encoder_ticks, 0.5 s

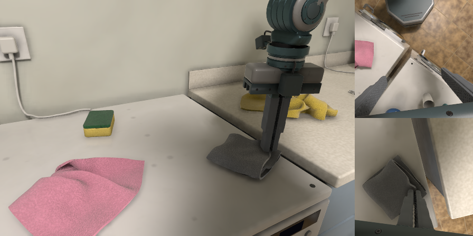R joints 8 115 -63 132 -110 34 105, 231 -562 37, 0 0 -100, -93 -36 0, 4. L joints 100 11 -85 88 -81 97 -102, 593 -36 288, 0 0 -100, 0 100 0, 128. Torso joints 761. Camera 279 -72 307, 27 -86 -42, -95 -30 1
2135,3359,1332,3552,802,2433,3241,4,3182,2168,1084,3048,1129,3155,892,128,761

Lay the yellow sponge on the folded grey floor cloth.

2138,3372,1302,3552,793,2407,3234,44,3182,2168,1084,3048,1130,3155,892,128,761
